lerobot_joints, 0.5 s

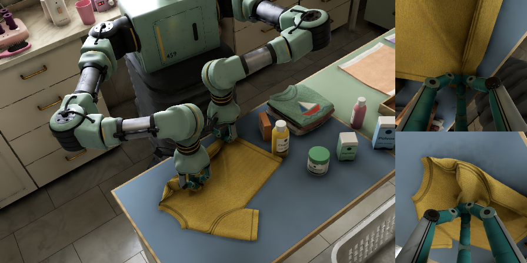R joints 87 35 -85 100 -130 115 96, 509 -167 865, 0 1 -100, -35 94 1, 2, tips 0 -6 143, 10 -5 141, 8 6 138. L joints 96 13 -98 114 -118 98 -43, 385 -7 855, 0 0 -100, -41 -91 0, 1, tips 0 9 143, 8 -3 142, -7 -4 142. Torso joints 276. Base. Camera 1143 -354 1704, -68 23 -70, 43 89 -12
{"right_j1.pos": 86.7, "right_j2.pos": 35.4, "right_j3.pos": -84.6, "right_j4.pos": 99.6, "right_j5.pos": -130.1, "right_j6.pos": 114.6, "right_j7.pos": 95.8, "right_grip.pos": 1, "right_thumb_x.pos": 0.0, "right_thumb_y.pos": -5.8, "right_thumb_z.pos": 142.9, "right_index_x.pos": 9.5, "right_index_y.pos": -5.4, "right_index_z.pos": 141.4, "right_middle_x.pos": 8.3, "right_middle_y.pos": 5.5, "right_middle_z.pos": 137.5, "left_j1.pos": 95.8, "left_j2.pos": 12.9, "left_j3.pos": -98.2, "left_j4.pos": 114.3, "left_j5.pos": -117.7, "left_j6.pos": 97.6, "left_j7.pos": -43.1, "left_grip.pos": 1, "left_thumb_x.pos": 0.0, "left_thumb_y.pos": 9.1, "left_thumb_z.pos": 143.0, "left_index_x.pos": 7.6, "left_index_y.pos": -2.6, "left_index_z.pos": 142.1, "left_middle_x.pos": -7.2, "left_middle_y.pos": -4.0, "left_middle_z.pos": 142.4, "t1.pos": 276.4, "forward.pos": 0.0, "left.pos": 0.0, "turn_left.pos": 0.0}

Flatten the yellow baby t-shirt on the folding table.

{"right_j1.pos": 86.3, "right_j2.pos": 35.0, "right_j3.pos": -84.7, "right_j4.pos": 98.9, "right_j5.pos": -130.2, "right_j6.pos": 114.0, "right_j7.pos": 95.3, "right_grip.pos": 24, "right_thumb_x.pos": 0.0, "right_thumb_y.pos": 18.1, "right_thumb_z.pos": 124.5, "right_index_x.pos": -24.7, "right_index_y.pos": -14.3, "right_index_z.pos": 112.6, "right_middle_x.pos": 24.8, "right_middle_y.pos": -14.1, "right_middle_z.pos": 115.2, "left_j1.pos": 95.7, "left_j2.pos": 12.8, "left_j3.pos": -98.4, "left_j4.pos": 114.2, "left_j5.pos": -117.9, "left_j6.pos": 97.6, "left_j7.pos": -43.0, "left_grip.pos": 21, "left_thumb_x.pos": 0.0, "left_thumb_y.pos": -15.6, "left_thumb_z.pos": 125.1, "left_index_x.pos": -22.5, "left_index_y.pos": 13.2, "left_index_z.pos": 114.1, "left_middle_x.pos": 23.6, "left_middle_y.pos": 13.2, "left_middle_z.pos": 113.4, "t1.pos": 276.4, "forward.pos": 0.0, "left.pos": 0.0, "turn_left.pos": 0.0}
